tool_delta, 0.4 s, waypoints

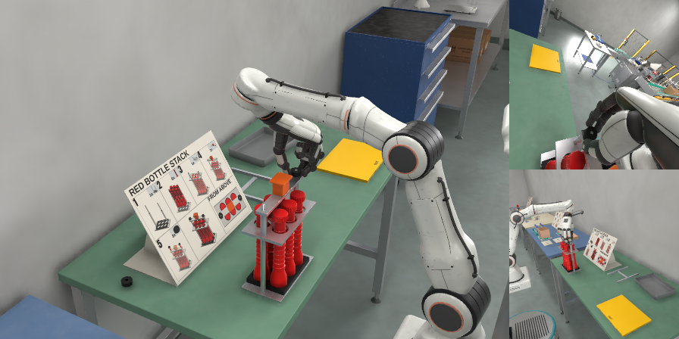R 110 759 1342, 1 100 0, 93 -1 36, 25, tips 22 42 177, 35 89 179, 9 87 178, -14 61 79, -31 59 72. Base. Camera 1052, 0 49 87, 100 0 0

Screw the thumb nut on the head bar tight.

R500500495500500441519t500493499i499509499m500513499r500498505l500498505 B500500500
